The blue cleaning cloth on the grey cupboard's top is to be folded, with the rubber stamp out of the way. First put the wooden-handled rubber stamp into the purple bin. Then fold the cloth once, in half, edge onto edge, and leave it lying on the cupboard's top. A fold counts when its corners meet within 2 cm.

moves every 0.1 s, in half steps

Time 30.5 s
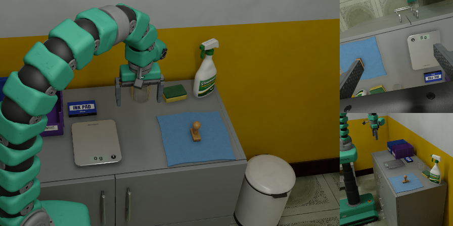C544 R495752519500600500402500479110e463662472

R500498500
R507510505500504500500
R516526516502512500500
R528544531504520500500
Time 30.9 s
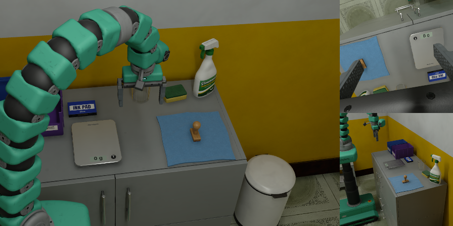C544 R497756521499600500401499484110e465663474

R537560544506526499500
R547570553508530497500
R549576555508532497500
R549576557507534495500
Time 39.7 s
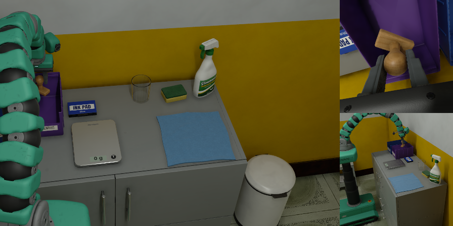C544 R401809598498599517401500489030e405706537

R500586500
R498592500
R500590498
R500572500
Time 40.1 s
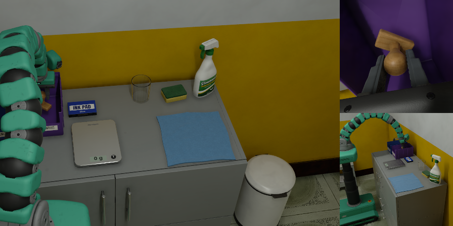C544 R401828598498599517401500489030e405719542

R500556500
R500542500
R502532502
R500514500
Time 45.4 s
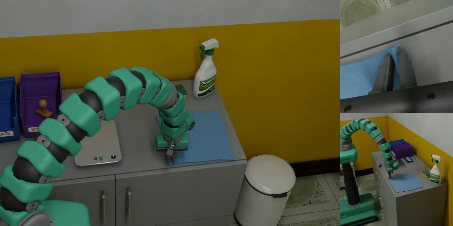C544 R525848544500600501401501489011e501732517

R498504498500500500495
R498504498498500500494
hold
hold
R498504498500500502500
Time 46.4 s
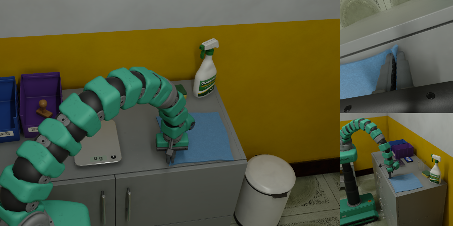C544 R525847544501600500401501489004e500731517

R520466500505498487500
R526464501508498485500
R535462504512498478500
R541460503515498474500
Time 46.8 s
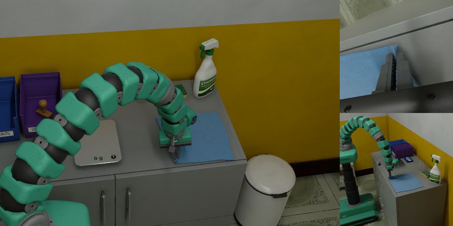C544 R531840544513599506402513488004e498725514

R549464504515496474500
R557470505515496476500
R565476506514496480500
R572480510512494482500
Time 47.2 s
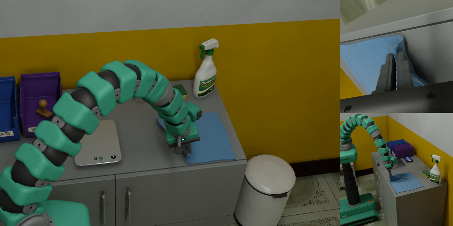C544 R542834546529594517406531488004e498722510

R576488511511494489500
R574492513511494493500
R574498515510494497500
R572504516508496499500
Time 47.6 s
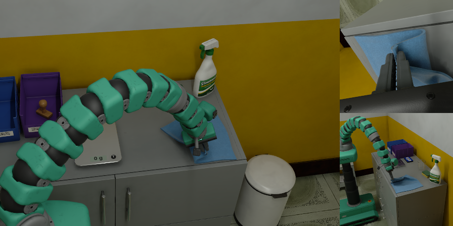C544 R558833548531592524408535486004e508726505

R572510516504496502500
R568516514502496504500
R564526513500498504500e536558514
R560528513500498504500
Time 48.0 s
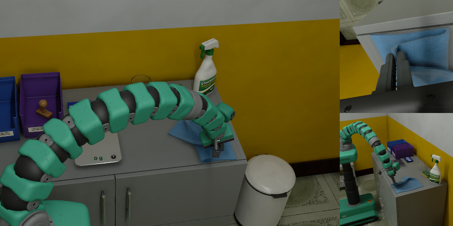C544 R572836551527593526407532485004e516737506

R550530512
R539528509502498500500
R535526506
R527524505502498500500
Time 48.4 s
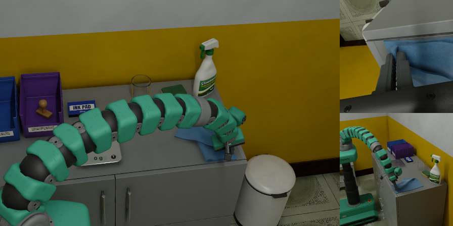C544 R581842553525593527406531484004e521749508

R515514504
hold
R500500498
hold
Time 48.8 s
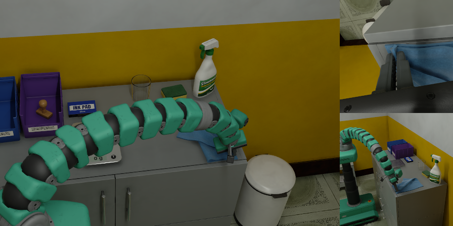C544 R583845554525593528406531483004e522752508

hold
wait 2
R500500500
hold
hold
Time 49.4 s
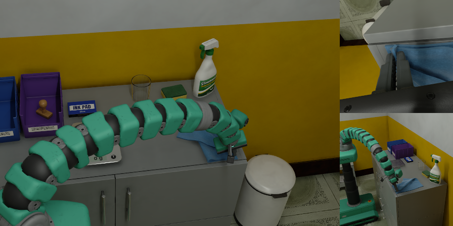C544 R584845554525593528406531483004e522752508

hold
R500498498500500500518
hold
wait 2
R498494500
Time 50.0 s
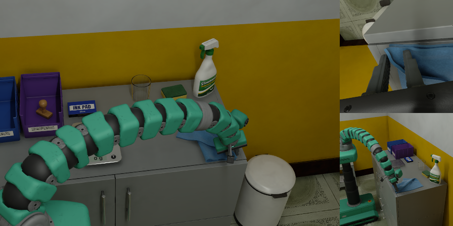C544 R584845554525593528406531483022e522752508

R496476496
R491454493
R485440494
R476440501500502502500
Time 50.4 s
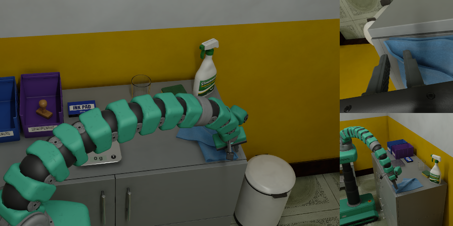C544 R582837553526592528406531484022e521744507

R457460511501512508500
R442474523501524512500
R427488533502530514500
R418496538502532516500
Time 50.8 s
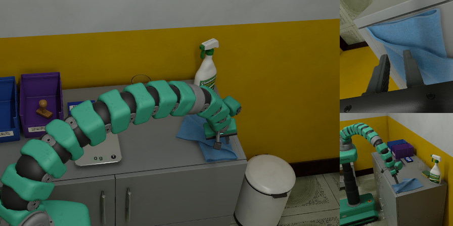C544 R571832557524594526403525497022e514736510

R412498541502534518500
R414494540504534518500
R414496540504532518500
R414498538502532518500
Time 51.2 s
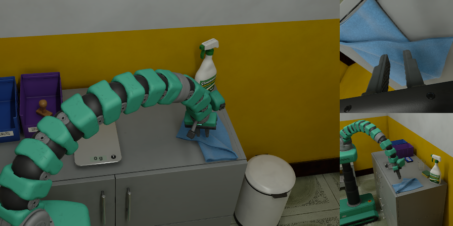C544 R552831566519595524403514522022e505731516

R418502538502532516500
R424502539502532516500
R434510542502528516500
R449524542503524512500
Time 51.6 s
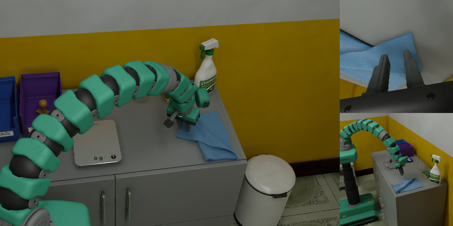C544 R536833574513597521410503543022e497731524

R478542539503514506500
R502554534
R513550525
R510536513
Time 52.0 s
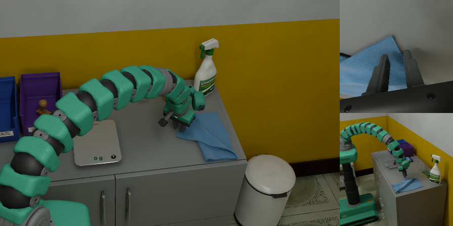C544 R535843582512597521413500549022e495742531

R504528502
R502520500
R502510500
hold
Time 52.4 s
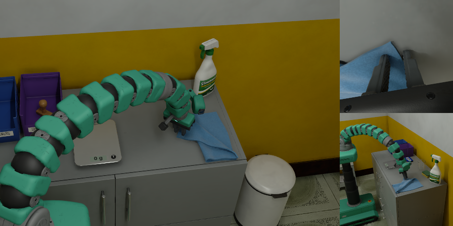C544 R535847582512597521413500549022e495746532

hold
R502506500500500500478
hold
hold
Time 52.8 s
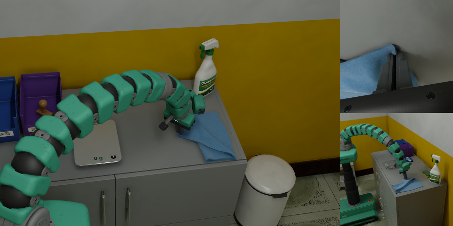C544 R535847582512597521413500549002e495746532

hold
R500504500
R504488504502500500500
R511472507506500497500
R518456512509502495500
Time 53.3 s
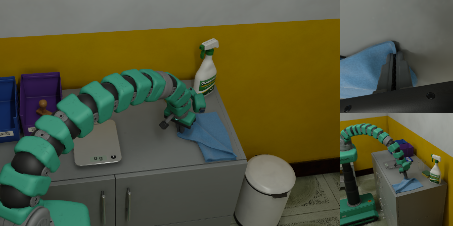C544 R536845583513596523413500549002e495744531

R522446518515504492500
R531440526521504487500
R540440532522504485500
R551444540526508485500
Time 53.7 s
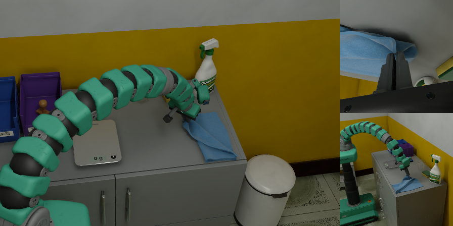C544 R541835587520592533414500551002e496738528

R556452546526510483500
R558464549526510483500
R558478549524508483500
R560498549522510483500
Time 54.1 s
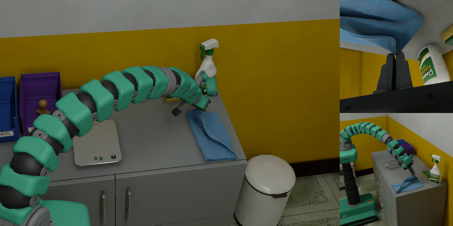C544 R554826598533581548418500557002e497741529

R560512549520510485500
R554530546515510488500
R549544539511508491500
R534550530507506493500
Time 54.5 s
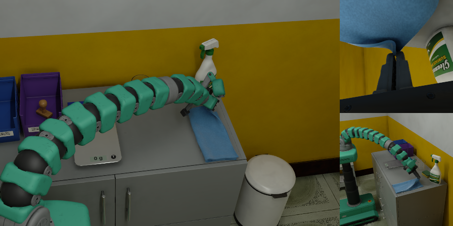C544 R566832608542574553422500562002e499760534

R524550519505504495500
R516544512e514560498
R511540509e515546494
R505520505502502500500e510526497
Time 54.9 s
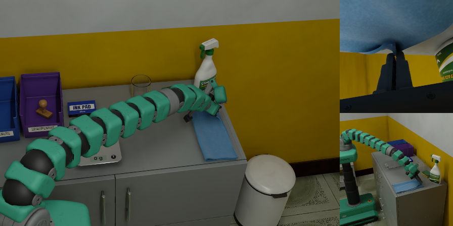C544 R570842611544572553423500564002e501775535

Re506512499
hold
hold
hold
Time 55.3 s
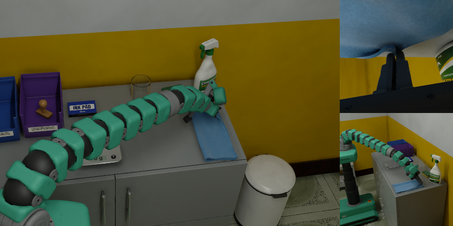C544 R570843612545572553423500564002e501776535

hold
hold
R500498498500500500520
hold
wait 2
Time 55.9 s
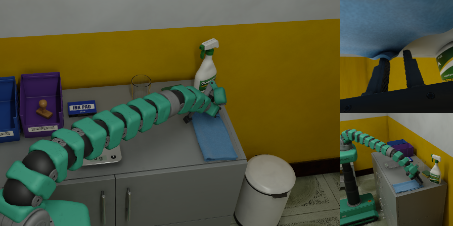C544 R570843612545572553423500564022e501776535

R498486496500500500503
R493466491
R486448484500500500504
R481442478
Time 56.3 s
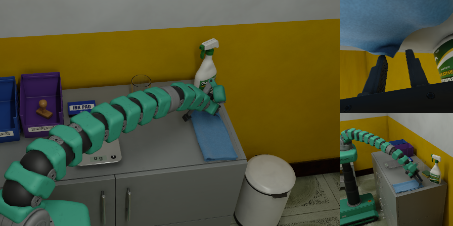C544 R568838610545571554423500564029e501765534

R468446470496500502508
R456448465493500507500
R437454457489498509511
R427460448485500512500
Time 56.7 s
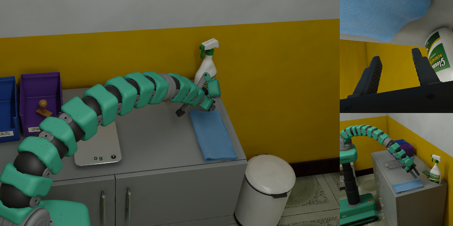C544 R559828603543574551423500564048e497745531

R415464446484500514510
R415464444484500514500
R415464442484500514510
R414464440482500514500
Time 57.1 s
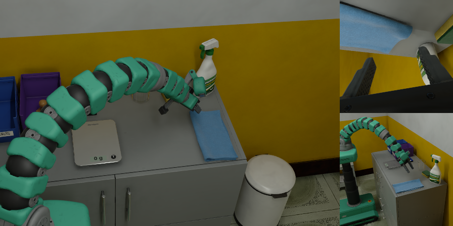C544 R541821591536582544423500564068e490727524

R416464439482500514511
R416464439484500514500
R419468441484500514507
R430468450485500512500
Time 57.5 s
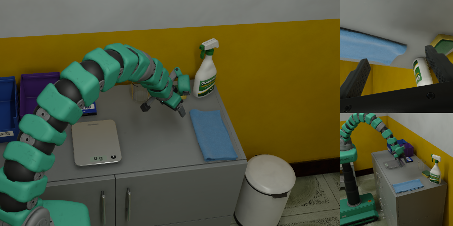C544 R524814579530589535423500564086e483712518

R441476459487498512504
R459478473491498509500
R476488483493500507500
R489496493
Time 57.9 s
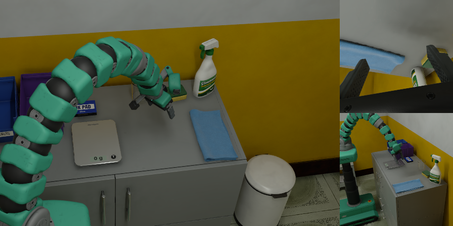C544 R514810572525592530423500564090e479705515

R498498498
hold
hold
hold
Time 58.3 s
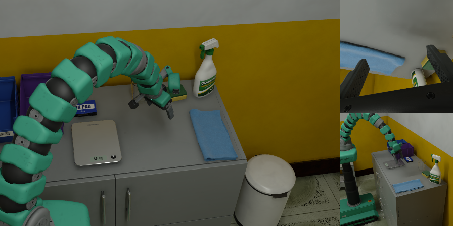C544 R514810572524593529423500564090e479705515

hold
hold
hold
hold
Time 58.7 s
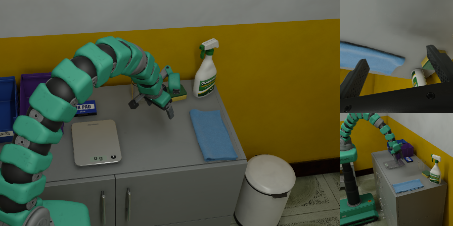C544 R514810572524593529423500564090e479705515

hold
hold
hold
hold
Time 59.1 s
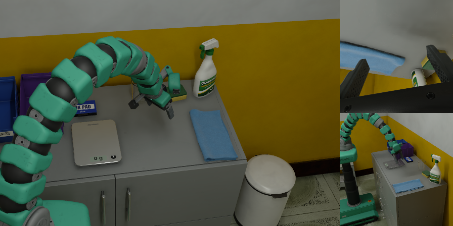C544 R514810572524593529423500564090e479705515

done
